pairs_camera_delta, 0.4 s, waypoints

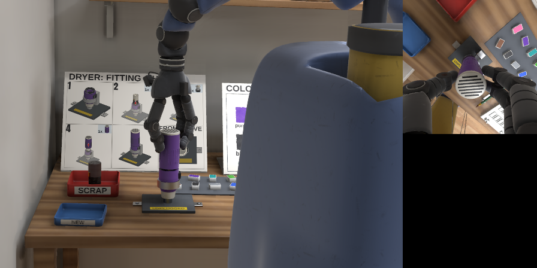R -78 18 1641, -4 97 24, 66 -16 73, 43, tips 0 -33 177, 15 32 178, -15 32 179. Camera 584, 4 -97 -24

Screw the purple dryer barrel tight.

position x=+0 y=+0 z=-1 rotation rx=+0.0 ry=-0.2 rz=+0.1 grip=-19 thumb thumb_x=+0 thumb_y=+25 thumb_z=-8 index index_x=+0 index_y=-19 index_z=-6 middle middle_x=+0 middle_y=-20 middle_z=-6
